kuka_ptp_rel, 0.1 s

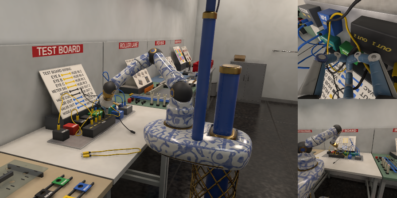R joints 50 60 60 114 -116 72 4, 586 -173 101, 42 -56 -71, 48 80 -35, 1, tips 0 -7 133, 7 3 129, -5 9 135. Torso joints 589. Base. Camera -198 1274 597, 31 -92 -25, -94 -33 5

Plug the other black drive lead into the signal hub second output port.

PTP_REL {A1 1.50, A2 0.14, A3 1.72, A4 0.18, A5 2.25, A6 -0.49, A7 -2.04}
GRIP(0.0)
SET_thumb({thumb_x 0.0, thumb_y 1.8, thumb_z -1.8})
SET_index({index_x -1.9, index_y -1.2, index_z -2.0})
SET_middle({middle_x 1.2, middle_y -1.8, middle_z -2.8})
